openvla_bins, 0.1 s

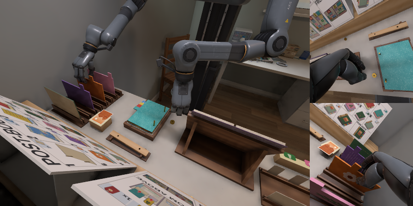R -341 -120 699, -11 80 59, -47 48 -74, 18, tips 16 30 124, 25 64 124, 6 64 125, -13 40 67. L 85 15 578, 2 42 91, 3 -91 42, 10, tips 17 -33 124, 25 -60 124, 6 -61 125, -14 -61 121. Base. Camera 513, 8 -77 -64

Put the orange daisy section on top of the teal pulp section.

128 128 128 128 128 128 32 128 130 128 128 126 128 128 126 128 128 128 128 128 128 128 128 128 128 28 128 128 128 128 128 128 128 128 128 128 128 128 128 128 128
